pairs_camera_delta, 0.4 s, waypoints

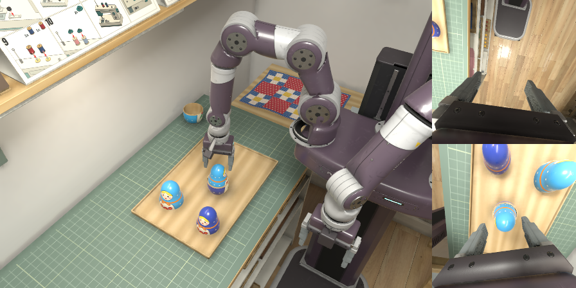R 8 69 1256, 0 72 69, -98 -12 12, 74. L 254 247 858, 0 72 69, 84 38 -39, 94. Base. Camera 1071, 0 -72 -69

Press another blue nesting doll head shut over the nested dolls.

R: position x=-27 y=+80 z=-84 rotation rx=-0.2 ry=+19.9 rz=+18.8 | L: position x=-1 y=+0 z=+0 | base forward=+0 left=+0 turn_left=+0.0
